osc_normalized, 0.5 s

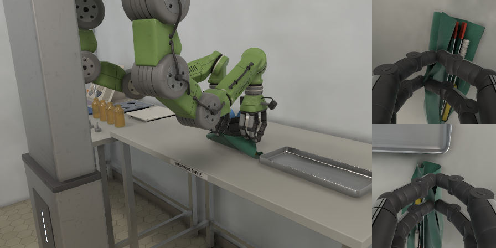R 501 -116 959, 1 0 -100, -100 -3 -1, 0, tips 19 -3 148, 18 7 148, -18 7 148, -18 -7 148. L 496 54 946, 0 0 -100, 100 3 0, 0, tips 19 9 147, 18 -3 145, -18 -18 148, -18 -4 142. Base. Camera -350 -847 1321, 59 76 -27, 78 -62 -4

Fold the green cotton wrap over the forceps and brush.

[-0.189, 0.001, -0.069, 0.003, -0.003, -0.031, 1.00, 0.000, 0.000, 0.000, 0.000, 0.000, 0.000, 0.000, 0.000, 0.000, 0.000, 0.000, 0.000, -0.149, -0.004, -0.056, 0.001, -0.002, -0.025, 1.00, 0.000, 0.000, 0.000, 0.000, 0.000, 0.000, 0.000, 0.000, 0.000, 0.000, 0.000, 0.000, 0.000, 0.000, 0.000]
